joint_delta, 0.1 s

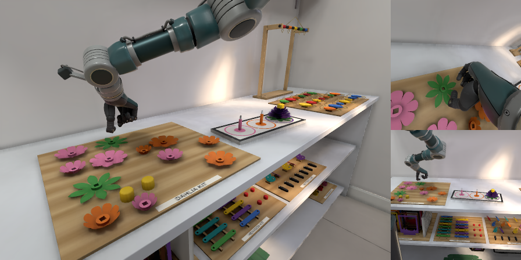R joints 54 27 -81 69 24 -78 118, 633 -180 49, 11 7 -99, 48 -88 -1, 17, tips 17 24 106, 17 69 108, 6 44 74, -10 40 66, -21 39 60. Torso joints 812. Base. Camera 100 158 261, 54 -77 -35, -82 -57 -2

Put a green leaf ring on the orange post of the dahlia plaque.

R502485496481492520484501t500500500i500500500m500500500r499500500l500500501 B500500500
